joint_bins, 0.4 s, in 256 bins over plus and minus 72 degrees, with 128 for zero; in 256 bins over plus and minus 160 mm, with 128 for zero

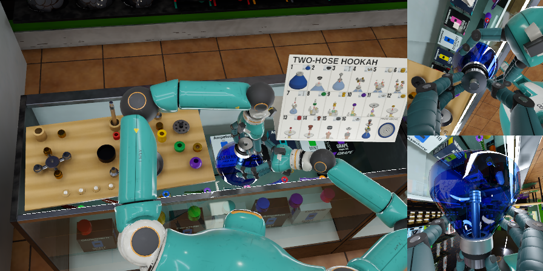R joints 61 55 -52 117 102 -36 -118, 408 32 85, 9 90 -42, -100 9 -2, 93, tips 0 -53 146, 12 63 147, -12 50 147. L joints 111 46 -75 99 -69 93 -58, 404 45 152, 1 1 -100, -71 -70 -1, 35, tips 0 26 145, 12 -27 146, -12 -25 146. Torso joints 487. Base. Camera -257 95 1190, 54 6 -84, 22 -97 7

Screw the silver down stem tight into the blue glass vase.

128 128 128 128 128 128 128 158 128 128 128 128 128 128 128 128 128 121 126 138 128 123 135 53 41 128 125 126 128 131 127 128 131 127 128 128 128 128
